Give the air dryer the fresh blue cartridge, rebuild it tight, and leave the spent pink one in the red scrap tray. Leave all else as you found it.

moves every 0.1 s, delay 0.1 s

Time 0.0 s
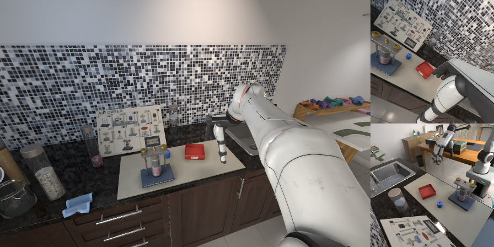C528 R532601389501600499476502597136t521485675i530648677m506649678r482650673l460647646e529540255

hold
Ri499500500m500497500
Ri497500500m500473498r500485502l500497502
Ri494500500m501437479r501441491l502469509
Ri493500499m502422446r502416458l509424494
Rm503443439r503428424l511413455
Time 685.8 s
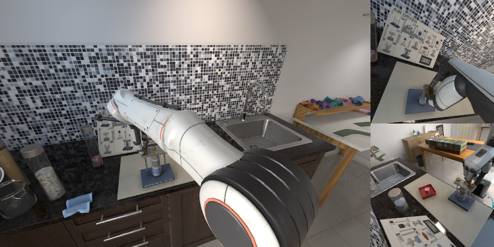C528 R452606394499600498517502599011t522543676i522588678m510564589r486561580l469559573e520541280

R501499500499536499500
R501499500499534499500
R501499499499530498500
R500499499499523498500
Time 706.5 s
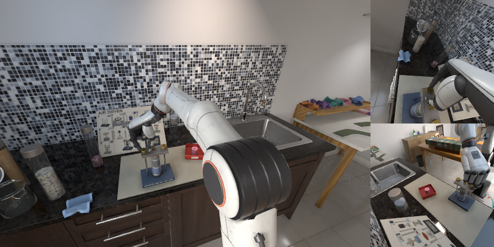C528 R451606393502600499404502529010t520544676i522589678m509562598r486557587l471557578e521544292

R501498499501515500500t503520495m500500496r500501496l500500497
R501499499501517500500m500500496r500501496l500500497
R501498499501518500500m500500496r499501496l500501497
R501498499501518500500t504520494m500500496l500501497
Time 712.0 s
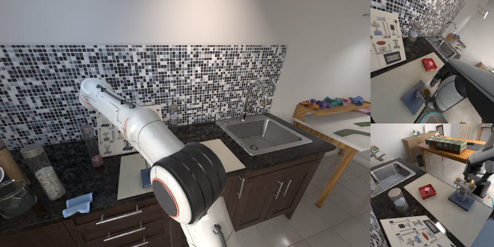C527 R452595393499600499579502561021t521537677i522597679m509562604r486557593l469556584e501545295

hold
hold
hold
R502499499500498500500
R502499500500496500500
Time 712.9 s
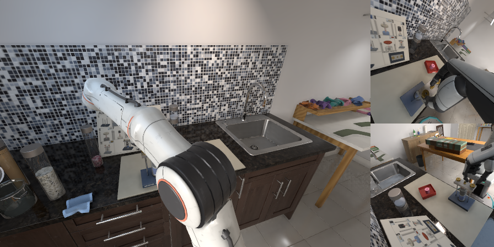C527 R453595394500600498570502571021t521537677i522597679m509562605r486557593l469556584e504544293

R507498501501482501500
R507498501501482501500
R507498500501482501500
R507497500501482501500
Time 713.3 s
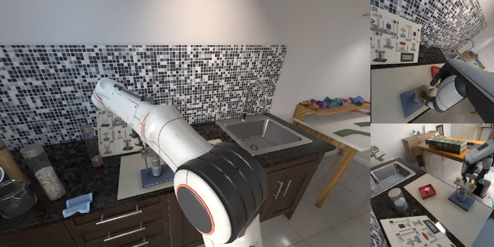C528 R456599396501600498545502589021t521537677i522597679m509562605r486557593l469556584e513544286

R507497501501482501500
R508498501501482501500
R507498501500482501500
R507498501500482501500
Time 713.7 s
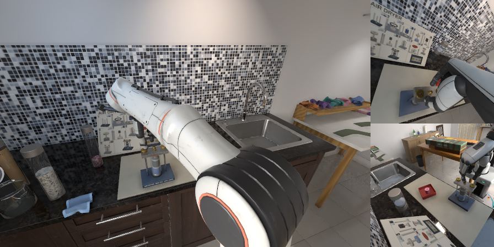C528 R458599396501600498522502598021t521537677i522597679m509562605r486557593l469556584e518542281

R507498501501482501500
R507498500501481501500
R508498501501482501500
R508499502501482501500
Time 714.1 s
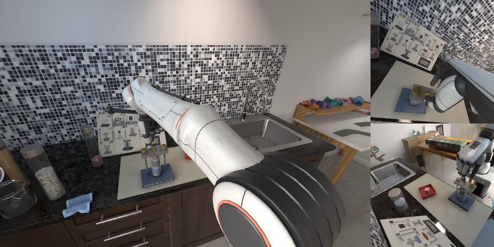C528 R460599397501600498493502600021t521537677i522597679m509562605r486557593l469556584e523541277

R507499501500482501500
R507499501500482501500
R507499502500482501500
R508499502500482501500
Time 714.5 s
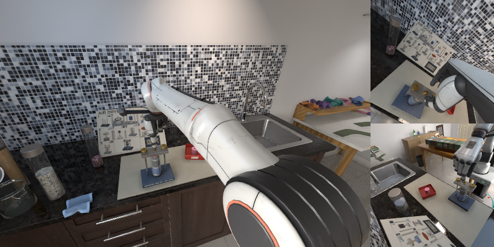C528 R463599397502600499466502594021t521537677i522597679m509562605r486557593l469556584e526540276

R508499501500482501500
R507500501500482501500
R507500502500482501500
R507499502500482501500
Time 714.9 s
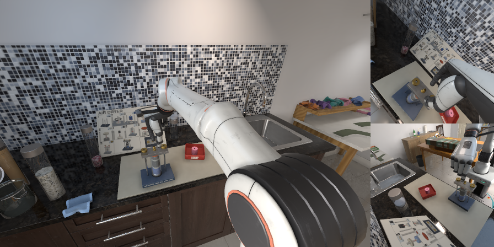C528 R466599399502600499438502578021t521537677i522597679m509562605r486557593l469556584e526541278

R507499501500482501500
R507500501499482500500
R507500502499482500500
R507500502499482500500
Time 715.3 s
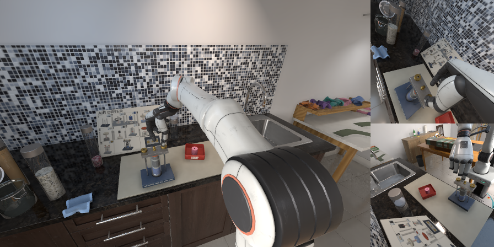C528 R468599399502600500420502560021t521537677i522597679m509562605r486557593l469556584e526541282

R507500501499482501500
R507500501499482501500
R507500502500482500500
R507500502499482500500
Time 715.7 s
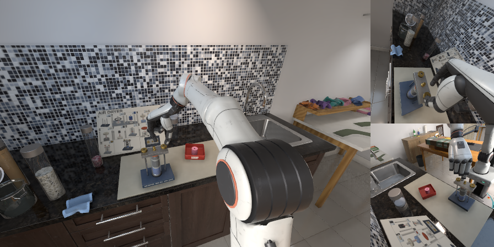C528 R471599400501600501405501532021t521537677i522597679m509562605r486557593l469556584e525544293

R506504501499484500500
R505509500499486500500
R504513499499489499500
R502514499499493499500
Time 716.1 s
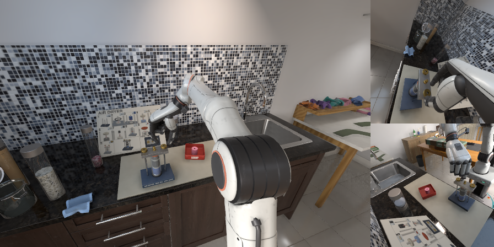C528 R473603400502600501401501511021t521537677i522597679m509562605r486557593l469556584e525547300

R501511499499496500500
R500507499
hold
R501500499500500500500
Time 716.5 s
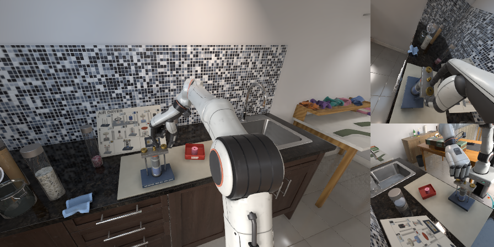C528 R473607400501600500400501507021t521537677i522597679m509562605r486557593l469556584e525547302

R501499499
hold
Rt501502500i500496499
Rt500505500i500493500
Ri500494500
Rt500505500i500495500
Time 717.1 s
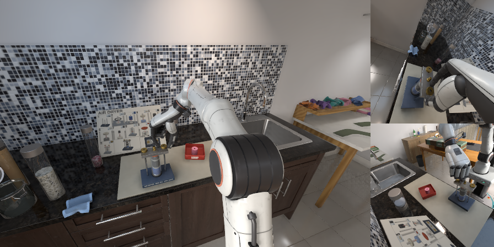C528 R473607401502600500400502507015t521541677i522591679m509562605r486557593l469556584e525548302

Rt500504500i500493500
Rt500499500
Rt500506498i501493498
Rt501517495i503483494m500500496r500500496l501500497
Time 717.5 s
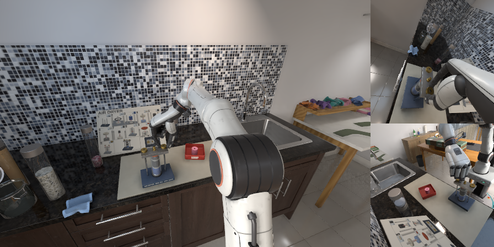C528 R473606401501600500400501507010t521542677i522586679m509562605r486557593l469556584e525547302

Rt502527492i504475490l501501496
R501499499500502500500i504475491m500500495r500500496
R501499499500504500500m500500495r500500496l501501496
R501499499501507500500r500500496
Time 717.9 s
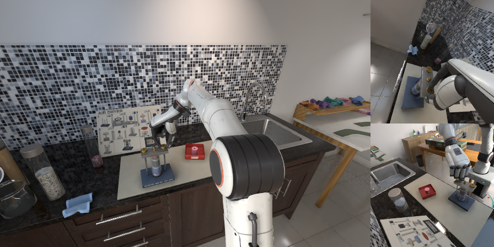C528 R473607400502600500401502510007t521546676i522585678m509562599r486557589l470557580e525547301

R501499499500511500500m500500496r500501496l500501497
R501499499500515500500m500500496r500501496l500500497
R501499499501518500500
R501499499501519500500t506524492m500500496r500501496l500501497
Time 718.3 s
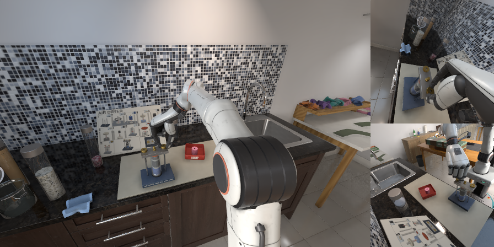C528 R473607400502600499405502532006t518546676i522585678m509562594r486558584l470557576e526544294

R501498499501519500500i504477492m500500496l500501497
R502498500501519500500
R502499499501518500500m500501497r499502498l500501498
R501499499501518500500
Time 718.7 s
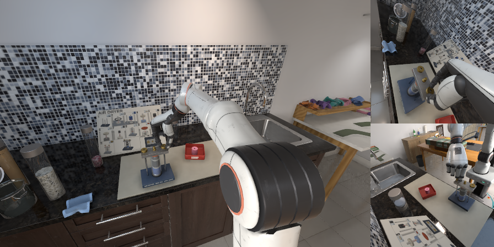C528 R473607401501600498418502557007t518546676i523585678m509563590r486559581l470559573e526542286

R501498499501519499500
R501499499501519499500t508524493m500501499r500501499
R502499500501518500500
R502498499501518500500
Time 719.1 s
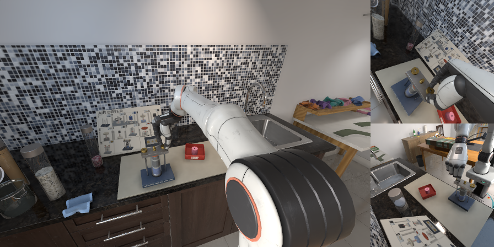C528 R473607401501600498435502576007t519546676i523585678m509564589r486561580l469559572e527541281

R502499499501519499500
R501499499501519499500
R501499499500519499500
R501499499500519499500
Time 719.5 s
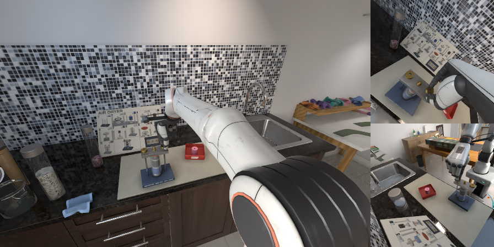C528 R473607401501600499459501591007t519546676i523585678m509564589r486561579l469559572e527540276

R501499499500519499500t509524492
R501499499500519500500
R502499499500519500500
R501499499500515499500
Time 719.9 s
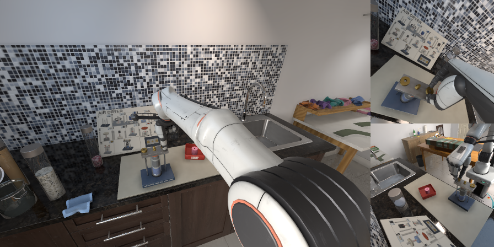C528 R473607402500600498490501600007t517546676i523585678m509564589r486561579l469559572e527540275

R501499499500510499500t512524492
R501499499500507499500
R499499499500506500500
R498499499500506500500
